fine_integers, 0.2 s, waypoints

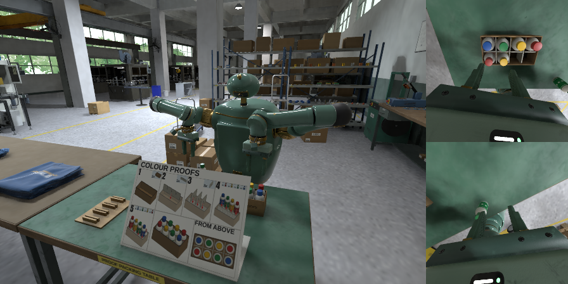R 351 -193 1011, 0 -1 -100, -9 -100 1, 48. L 401 202 1026, 0 0 -100, -1 -100 0, 54. Base. Camera 1215 505 1432, -80 -51 -31, -53 85 -1
35084,-19340,101096,31313,-1386,-66,4755,40068,20210,102636,31395,-213,64,5404,0,0,0

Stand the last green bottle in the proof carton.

34417,-17274,100653,31398,-1135,-96,4754,40362,23604,104938,31410,-1263,37,6054,1,7,-4
